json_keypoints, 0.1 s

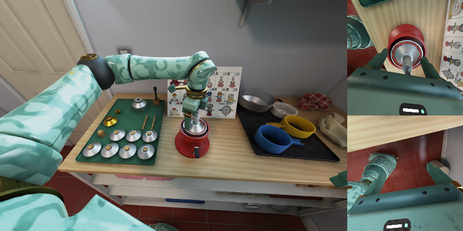R 400 -341 216, 0 0 -100, 37 -93 0, 110. L 491 94 169, 0 0 -100, 100 -9 0, 88. Base. Head 23 43. Camera 147 31 509, 67 28 -68, 39 -92 0
{"right": {"points": [400.4, -340.9, 335.6, 376.1, -280.6, 215.7, 423.8, -401.5, 215.6]}, "left": {"points": [490.7, 93.6, 289.1, 544.9, 88.7, 169.3, 437.1, 98.7, 169.0]}, "base": [0.0, 0.0, 0.000], "head": [0.396, 0.751]}

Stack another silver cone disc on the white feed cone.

{"right": {"points": [400.1, -340.0, 336.1, 375.8, -279.8, 216.0, 423.5, -400.7, 216.1]}, "left": {"points": [468.4, 140.2, 301.6, 522.5, 134.9, 181.7, 414.8, 145.8, 181.5]}, "base": [0.1, 0.2, 0.000]}
